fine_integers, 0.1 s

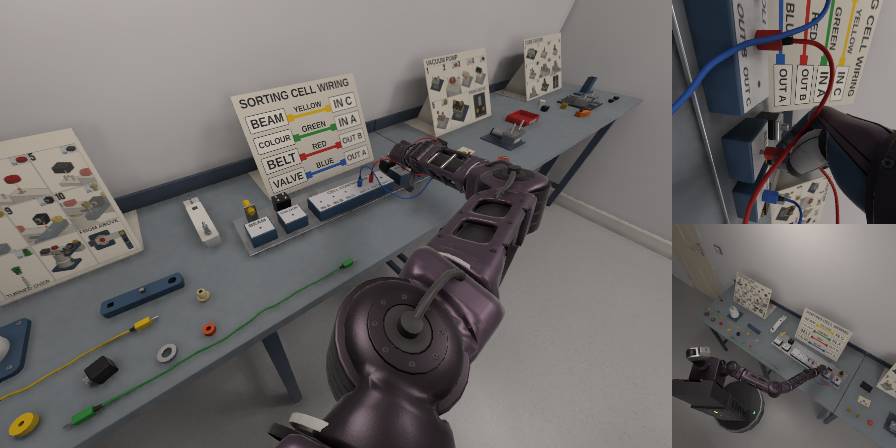R 149 -821 74, -17 -74 -65, 93 -33 13, 2, tips 10 29 104, 13 48 106, 6 38 53, -8 36 47, -18 35 43. Base. Head -68 44. Camera 80 -79 496, 27 -67 -70, -93 -38 0
14887,-82127,7411,20250,13435,-8105,175,973,2863,10440,1340,4784,10616,571,3813,5280,-829,3636,4717,-1797,3507,4318,0,0,0,-11861,7684

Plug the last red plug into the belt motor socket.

14639,-82093,6559,20295,13456,-8122,0,1585,5852,9042,1910,1722,8929,570,3816,5274,-835,3641,4695,-1763,3506,4342,-1,2,-3,-11852,7682
